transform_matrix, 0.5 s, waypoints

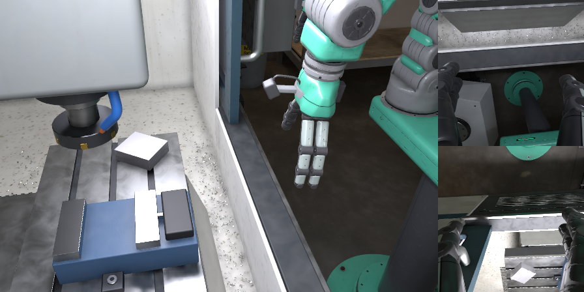R 432 -194 255, 1 0 -100, 0 100 0, 126, tips 0 -75 146, 12 74 147, -12 74 147. L 607 211 246, 11 -8 -99, -11 -99 7, 126, tips 0 75 145, 12 -74 147, -12 -74 147. Camera 837 711 639, -15 -80 -59, -98 19 0
right matrix: -1.000 0.000 0.009 0.432 0.000 1.000 -0.001 -0.194 -0.009 -0.001 -1.000 0.255; gripper: 0.126; thumb: 0.000 -0.075 0.146; index: 0.012 0.074 0.147; middle: -0.012 0.074 0.147
left matrix: 0.987 -0.114 0.113 0.607 -0.106 -0.991 -0.078 0.211 0.121 0.065 -0.990 0.246; gripper: 0.126; thumb: 0.000 0.075 0.145; index: 0.012 -0.074 0.147; middle: -0.012 -0.074 0.147

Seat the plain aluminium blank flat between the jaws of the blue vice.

right matrix: -1.000 0.000 0.000 0.380 0.000 1.000 0.000 -0.228 0.000 0.000 -1.000 0.254
left matrix: 0.926 -0.267 0.267 0.673 -0.221 -0.957 -0.189 0.105 0.305 0.116 -0.945 0.214
